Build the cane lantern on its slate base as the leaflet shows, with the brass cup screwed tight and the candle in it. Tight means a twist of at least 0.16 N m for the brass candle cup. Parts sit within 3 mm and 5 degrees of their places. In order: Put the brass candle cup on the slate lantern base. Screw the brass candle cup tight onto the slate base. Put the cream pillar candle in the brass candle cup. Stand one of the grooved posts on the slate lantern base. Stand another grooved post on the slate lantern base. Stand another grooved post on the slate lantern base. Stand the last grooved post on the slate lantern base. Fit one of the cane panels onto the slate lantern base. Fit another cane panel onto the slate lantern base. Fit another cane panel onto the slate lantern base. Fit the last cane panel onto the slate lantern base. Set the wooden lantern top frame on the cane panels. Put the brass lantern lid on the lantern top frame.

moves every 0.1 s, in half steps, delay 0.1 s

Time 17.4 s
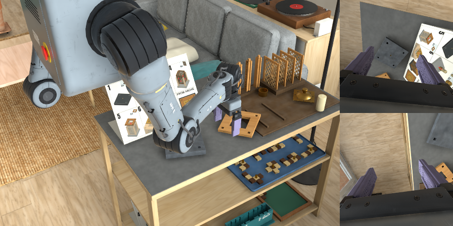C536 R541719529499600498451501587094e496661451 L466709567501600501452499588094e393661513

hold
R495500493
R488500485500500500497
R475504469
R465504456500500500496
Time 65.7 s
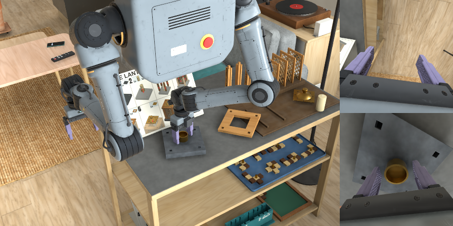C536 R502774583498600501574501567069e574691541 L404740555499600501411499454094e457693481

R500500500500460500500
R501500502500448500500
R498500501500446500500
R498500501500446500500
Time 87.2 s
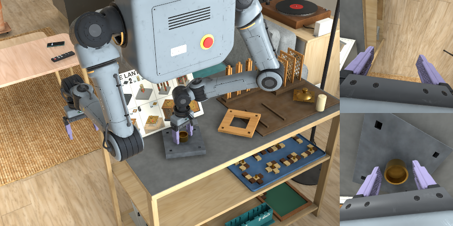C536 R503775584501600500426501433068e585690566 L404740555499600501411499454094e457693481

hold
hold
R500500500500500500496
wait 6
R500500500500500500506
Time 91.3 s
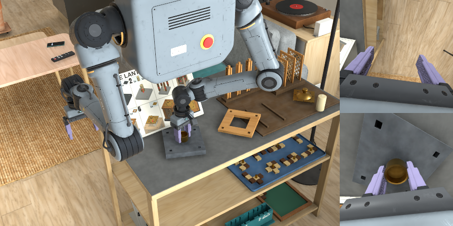C536 R503775584501600500426501433045e584691566 L404740555499600501411499454094e457693481

R500500500500536500500
R500500500498564501500
R500500500498576501500
R500500500500578500500
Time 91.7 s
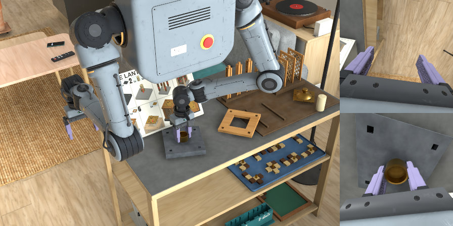C536 R503775584501600500411501455045e584691562 L404740555499600501411499454094e457693481

R498500501500578500500
R498500501498578501500
R498500501498576501500
R500500503500576500500
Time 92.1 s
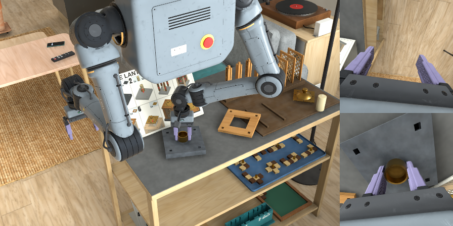C536 R503775584501600499401501513045e582691554 L404740555499600501411499454094e457693481

R500500503500576500500
R500500503500578500500
R500500503500578500500
R501500502500576500500
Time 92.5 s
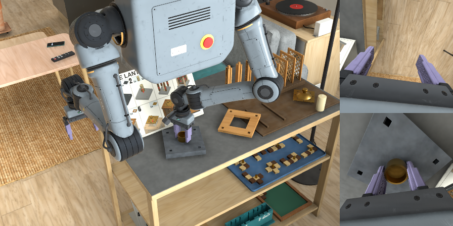C536 R503775583500600498426501567045e578691547 L404740555499600501411499454094e457693481

R501500502500576500500
R500500503500578500500
R500500503500578500500
R501500502500576500500
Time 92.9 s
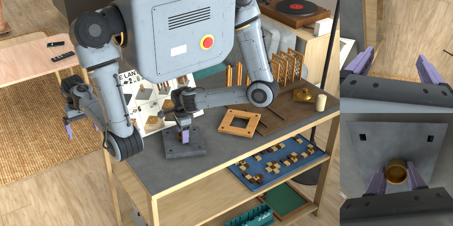C536 R502775583499600499476501597045e572691539 L404740555499600501411499454094e457693481

R501500502500576500500
R501500502500576500500
R501500502500570500500
R501500502500544500500
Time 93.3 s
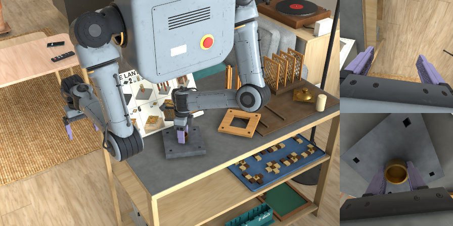C536 R502775583499600499535501594045e562690531 L404740555498600501411499454094e457693481

R501500502500528500500
R501500502500536500500
R501500502500528500500
R501500502500526500500
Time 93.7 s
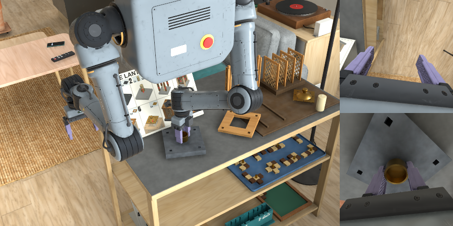C536 R502775583498600500563501578045e554688526 L404740555499600501411499454094e457693481

R501500502500524500500
R501500502500514500500
R501500502500500500500
hold
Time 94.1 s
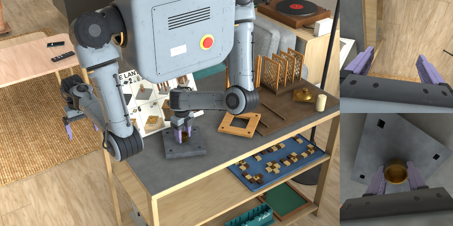C536 R502775583498600500571501571045e551687524 L404740555498600501411499454094e457693481

hold
hold
hold
R501500502500500500504
hold
hold
hold
R501500502500500500514
R501500502500500500513
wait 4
R497500500500490500500
